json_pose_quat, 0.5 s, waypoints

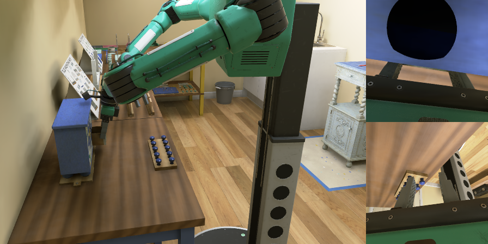R 424 -317 133, -34 37 -86, -73 -69 -1, 41. L 574 -107 88, 25 3 -97, 14 -99 0, 74. Base. Camera 343 1092 625, -7 -92 -39, -100 7 1
{"right": {"position": [0.424, -0.317, 0.133], "rotation": [0.106, -0.887, 0.380, 0.238], "gripper": 0.041}, "left": {"position": [0.574, -0.107, 0.088], "rotation": [0.009, -0.989, -0.068, -0.128], "gripper": 0.074}, "base": [0.000, 0.000, 0.000]}

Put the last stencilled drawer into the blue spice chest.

{"right": {"rotation": [0.105, -0.887, 0.381, 0.238]}, "left": {"position": [0.587, -0.104, 0.087], "rotation": [0.009, -0.989, -0.069, -0.129], "gripper": 0.064}}
